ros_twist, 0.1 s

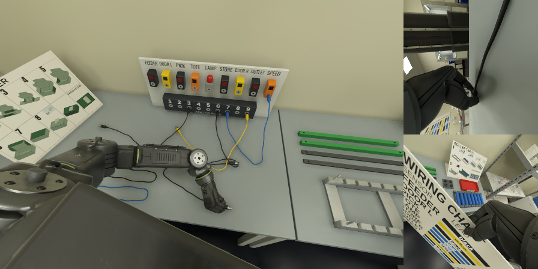R 288 -727 1273, -16 11 -98, 83 -52 -19, 0, tips 12 33 104, 17 43 105, 3 42 104, -11 40 102, -23 41 92. L 297 20 861, 11 -74 -67, 98 18 -3, 4, tips 12 -27 104, 13 -49 105, 5 -37 59, -8 -34 53, -18 -33 48. Base. Head 23 54. Camera 119 25 1533, 53 23 -81, 39 -92 0

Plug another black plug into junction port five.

right_twist: {linear: {x: 0.000, y: 0.000, z: 0.000}, angular: {x: 0.00, y: 0.00, z: 0.00}}
right_gripper: {position: 0.000}
right_thumb: {thumb_x: 0.000, thumb_y: 0.000, thumb_z: 0.000}
right_index: {index_x: 0.000, index_y: 0.000, index_z: 0.000}
right_middle: {middle_x: 0.000, middle_y: 0.000, middle_z: 0.000}
right_ring: {ring_x: 0.000, ring_y: 0.000, ring_z: 0.000}
right_little: {little_x: 0.000, little_y: 0.000, little_z: 0.000}
left_twist: {linear: {x: 0.000, y: 0.000, z: 0.000}, angular: {x: 0.00, y: 0.00, z: 0.00}}
left_gripper: {position: 0.000}
left_thumb: {thumb_x: 0.000, thumb_y: 0.000, thumb_z: 0.000}
left_index: {index_x: 0.000, index_y: 0.000, index_z: 0.000}
left_middle: {middle_x: 0.000, middle_y: 0.000, middle_z: 0.000}
left_ring: {ring_x: 0.000, ring_y: 0.000, ring_z: 0.000}
left_little: {little_x: 0.000, little_y: 0.000, little_z: 0.000}
cmd_vel: {linear: {x: 0.000, y: 0.000}, angular: {z: 0.00}}
head: {pan: 0.00, tilt: 0.00}
